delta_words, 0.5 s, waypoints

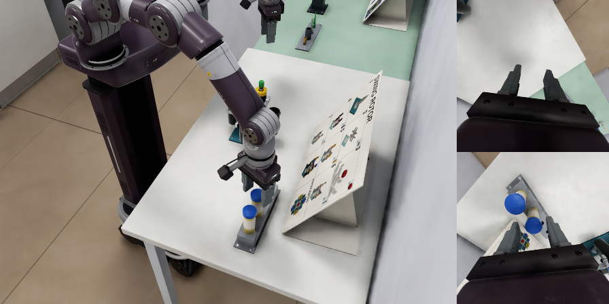R 48 793 609, 0 100 0, -66 -1 75, 54. L 115 737 1245, 0 100 0, -24 0 97, 47. Base. Camera 920, -2 73 69, 100 3 0

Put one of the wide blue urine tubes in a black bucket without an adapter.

R right 1 down 9 away 1 tipaway 0 close 30 L right 0 B500500500
